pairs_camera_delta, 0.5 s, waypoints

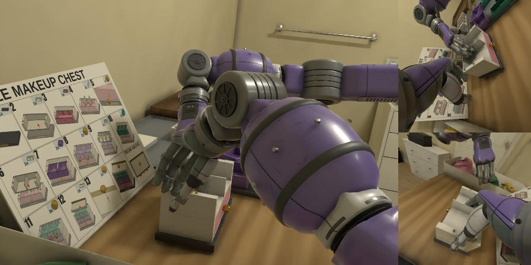R 12 75 815, 17 96 24, -24 28 -93, 96, tips 15 -12 123, 21 106 124, 4 106 126, -13 107 122. L -38 98 619, -49 84 22, 14 32 -94, 36, tips 15 -21 124, 21 -73 125, 4 -72 125, -13 -72 121. Base. Camera 426, 9 -94 -32

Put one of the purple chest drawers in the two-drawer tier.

R: position x=+10 y=-42 z=+3 rotation rx=+0.2 ry=+1.4 rz=+1.1 thumb thumb_x=+0 thumb_y=+0 thumb_z=+0 index index_x=+0 index_y=+0 index_z=+0 middle middle_x=+0 middle_y=+0 middle_z=+0 ring ring_x=+0 ring_y=+0 ring_z=+0 | L: position x=+0 y=+0 z=+0 grip=+1 thumb thumb_x=+0 thumb_y=+1 thumb_z=+0 index index_x=+0 index_y=+0 index_z=+0 middle middle_x=+0 middle_y=+0 middle_z=+0 ring ring_x=+0 ring_y=+0 ring_z=+0 | base forward=+0 left=+0 turn_left=+0.0
